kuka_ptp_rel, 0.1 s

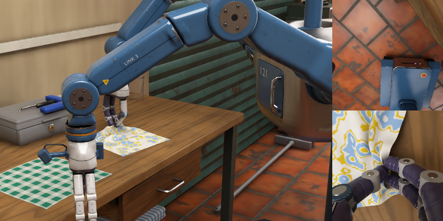R joints 145 33 105 -48 -40 74, 516 -389 44, 5 -7 -100, 55 -83 9, 0, tips 0 -7 147, 12 4 148, -12 4 147. L joints 125 0 66 0 -58 90, 660 225 70, 0 0 -100, 0 -100 0, 126, tips 0 75 145, 12 -74 147, -12 -74 147. Torso joints 616. Camera 717 1200 567, -21 -93 -29, -98 22 1

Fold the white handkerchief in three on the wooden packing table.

R: PTP_REL {A1 1.00, A2 -0.46, A3 1.62, A4 -1.43, A5 0.45, A6 2.02}
